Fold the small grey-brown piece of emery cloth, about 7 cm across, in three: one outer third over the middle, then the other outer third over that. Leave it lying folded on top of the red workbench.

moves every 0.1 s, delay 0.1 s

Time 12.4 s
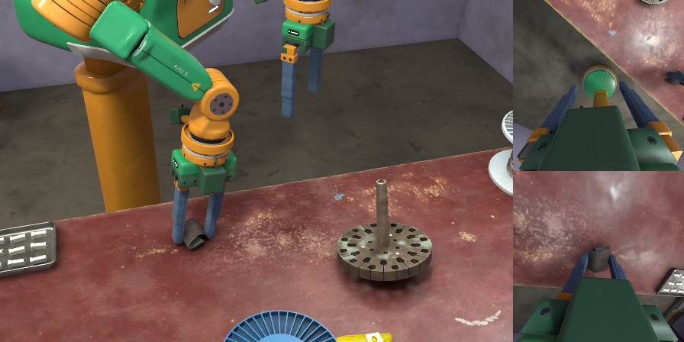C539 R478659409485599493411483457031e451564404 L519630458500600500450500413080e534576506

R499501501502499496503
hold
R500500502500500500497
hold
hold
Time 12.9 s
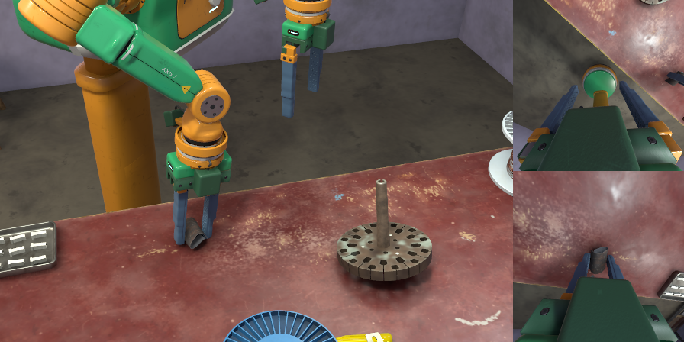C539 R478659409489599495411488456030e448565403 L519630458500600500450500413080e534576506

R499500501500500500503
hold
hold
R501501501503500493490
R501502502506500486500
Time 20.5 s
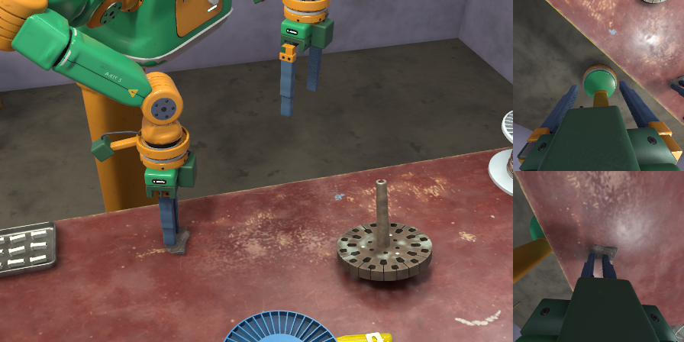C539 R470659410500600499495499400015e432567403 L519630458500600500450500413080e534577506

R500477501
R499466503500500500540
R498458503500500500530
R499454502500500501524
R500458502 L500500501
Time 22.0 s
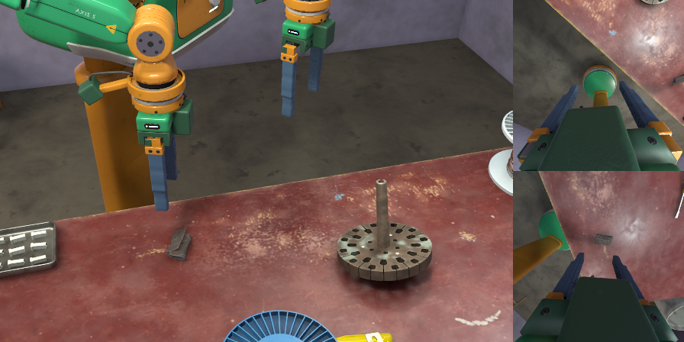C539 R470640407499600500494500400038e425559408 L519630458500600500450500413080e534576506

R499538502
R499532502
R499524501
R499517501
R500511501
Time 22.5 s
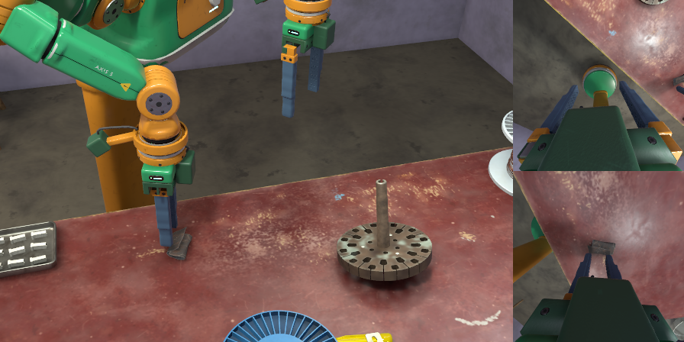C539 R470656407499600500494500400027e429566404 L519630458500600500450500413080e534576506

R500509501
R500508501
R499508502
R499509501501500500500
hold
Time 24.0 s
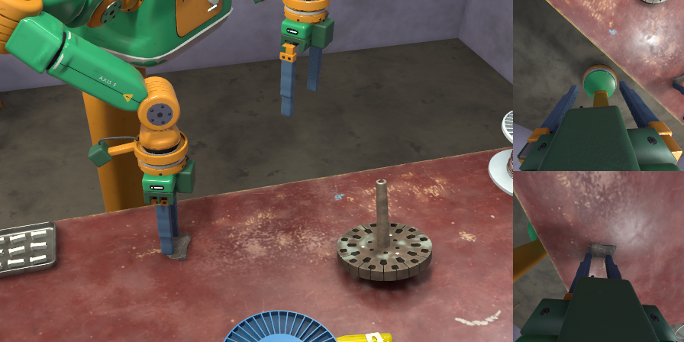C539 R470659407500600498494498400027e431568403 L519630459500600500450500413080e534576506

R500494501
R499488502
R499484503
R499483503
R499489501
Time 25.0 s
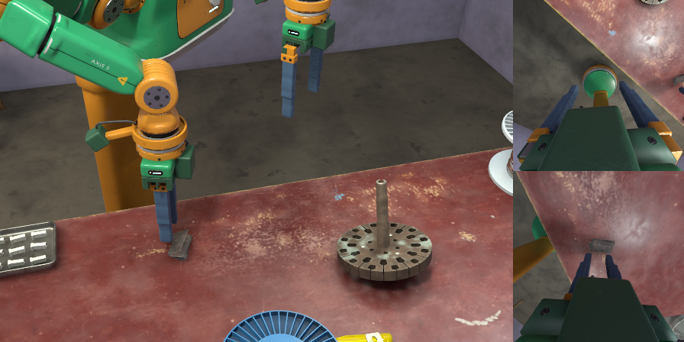C539 R470653407500600500494500400027e428565405 L519630458500600500450500413080e534576506

R500507501
R500508501
R500510501
R499511501
R499510501
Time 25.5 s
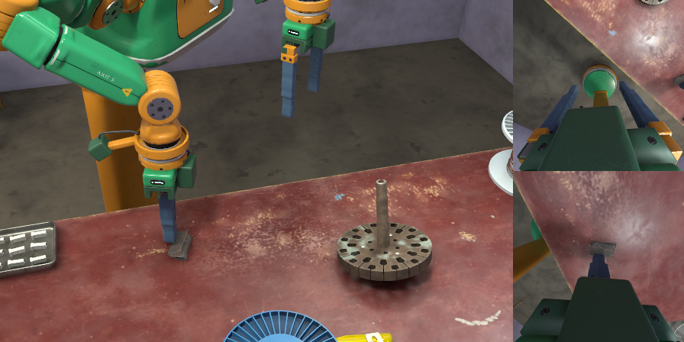C539 R470658407499600500494500400000e430567403 L519630458500600500450500413080e534576506

R499508501
R500508501
R500509501
hold
hold
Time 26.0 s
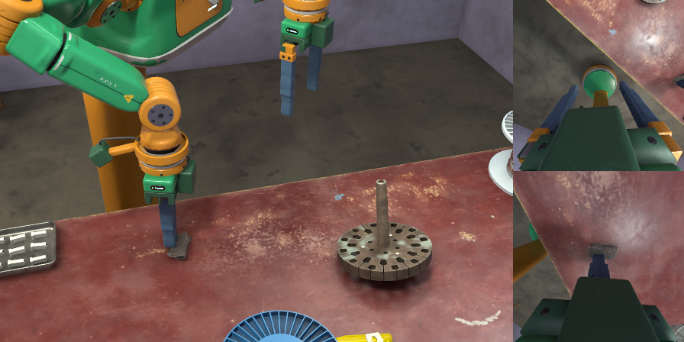C539 R470659407500600499494499400000e431568402 L519630459500600500450500413080e534576506

R499509501
hold
hold
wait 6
R500504501
R500498501
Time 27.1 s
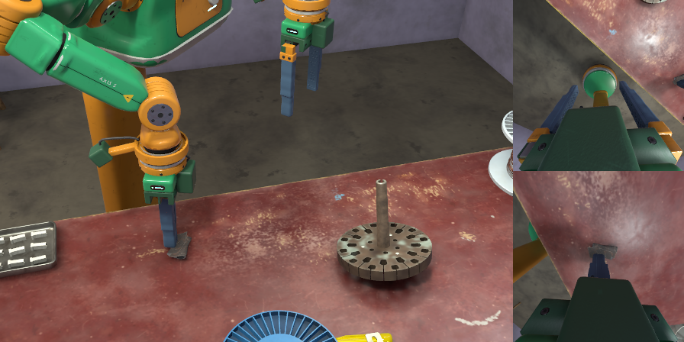C539 R470659407500600499494499400000e431568403 L519630459500600500450500413080e534576506

R500490501
R499481502500500500530
R498472503
R498466502500500500540
R499462501500500501540
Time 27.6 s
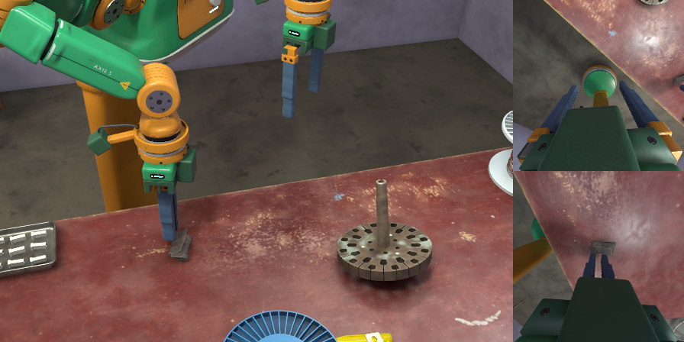C539 R470652407500600499494499400021e427565405 L519630458500600500450500413080e534576506

R500462501500500501540
R500465501
R499470502
R499482502
Re501495502
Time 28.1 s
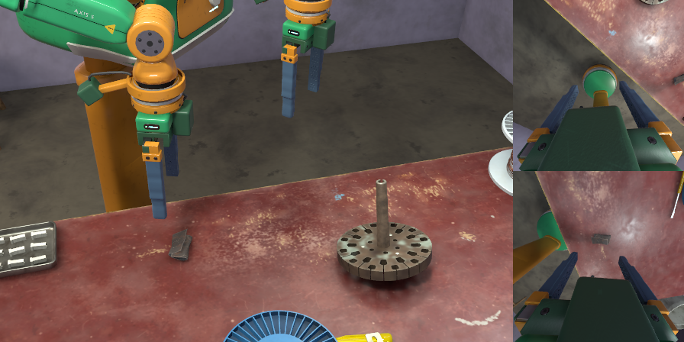C539 R470633407500600499494499400080e422557410 L519630458500600500450500413080e534576506

hold
hold
hold
hold
hold
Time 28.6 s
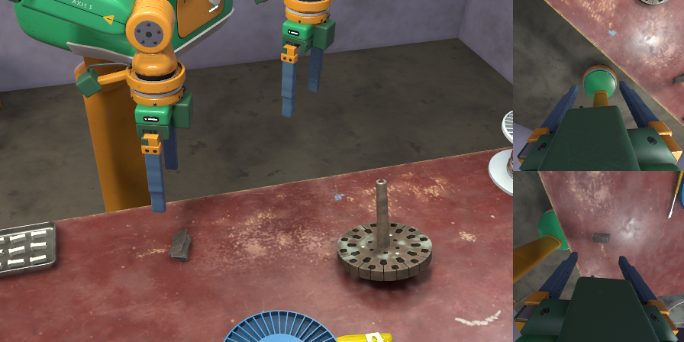C539 R470633407499600499494499400080e422556411 L519630458500600500450500413080e534576506

hold
hold
hold
hold
hold
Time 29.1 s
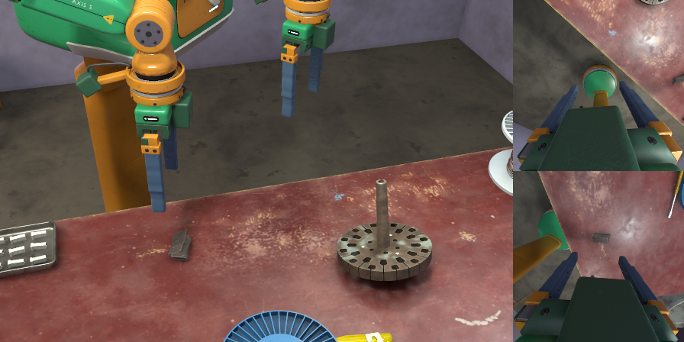C539 R470633407499600499494499400080e422556411 L519630458500600500450500413080e534576506

done
